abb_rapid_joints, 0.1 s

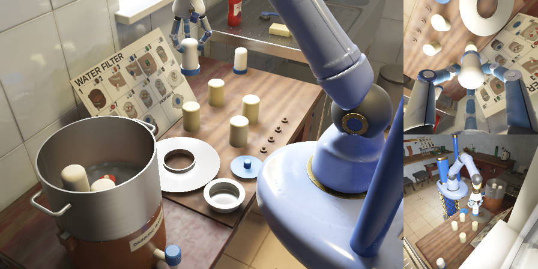R joints -12 37 -32 73 19 75 -43, 596 -64 314, 0 0 -100, 91 41 0, 44, tips 0 -29 146, 27 15 146, -26 15 146. Torso joints 584. Base. Camera -144 671 805, 54 -57 -62, -73 -68 -1
MoveAbsJ [-12.4,37.2,-31.8,72.7,19.1,75.2,-42.9], vmax, fine, tool0;
g_MoveTo 44.1;
Set_thumb [0.0,-29.5,146.5];
Set_index [27.1,15.4,146.5];
Set_middle [-25.6,14.8,146.1];
Set_torso [584.2];
Set_base [0.0,0.0,0.0];

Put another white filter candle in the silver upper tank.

MoveAbsJ [-16.2,32.5,-30.6,74.7,16.2,76.9,-45.0], vmax, fine, tool0;
g_MoveTo 29.5;
Set_thumb [0.0,-18.6,142.9];
Set_index [12.9,5.8,140.5];
Set_middle [-12.3,7.4,140.9];
Set_base [0.0,0.2,0.0];
